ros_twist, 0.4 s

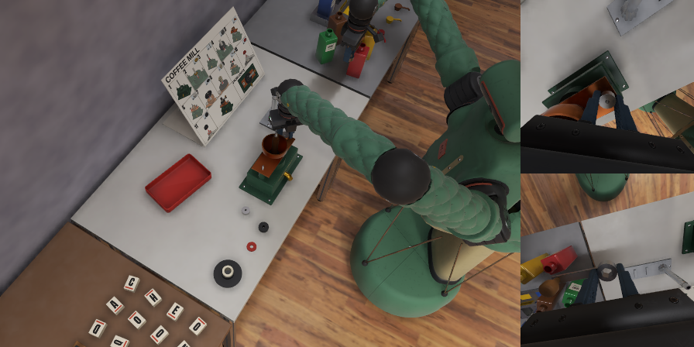R 509 -303 242, 0 0 -100, 38 93 0, 34. L 687 3 141, 0 0 -100, -92 -39 0, 26. Camera 691 897 1384, 4 -51 -86, -99 -15 4

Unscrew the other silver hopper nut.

right_twist: {linear: {x: -0.001, y: -0.001, z: 0.000}, angular: {x: 0.00, y: 0.00, z: 0.00}}
right_gripper: {position: 0.000}
left_twist: {linear: {x: 0.000, y: 0.000, z: -0.001}, angular: {x: 0.00, y: 0.00, z: 0.00}}
left_gripper: {position: 0.036}
